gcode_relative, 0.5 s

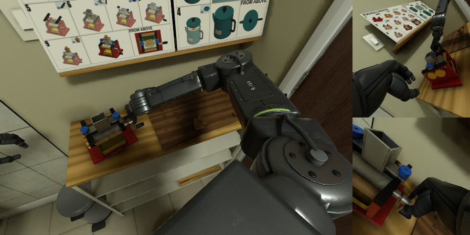R 566 -160 87, 4 8 -100, 100 -4 3, 6, tips 13 26 104, 13 52 105, 6 38 53, -8 36 47, -18 35 43. L 568 184 199, 23 -39 -89, -45 77 -45, 20, tips 12 -23 104, 18 -56 105, 3 -55 105, -10 -56 102, -23 -58 92. Base. Head -38 50. Camera 115 -47 608, 51 -40 -76, -62 -79 0

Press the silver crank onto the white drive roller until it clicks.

T1 G91 G1 X0.2 Y12.3 Z-0.2 A0.0 B0.0 C0.0 S0.0
T2 G91 G1 X0.0 Y0.0 Z0.0 A0.0 B0.0 C0.0 S20.1
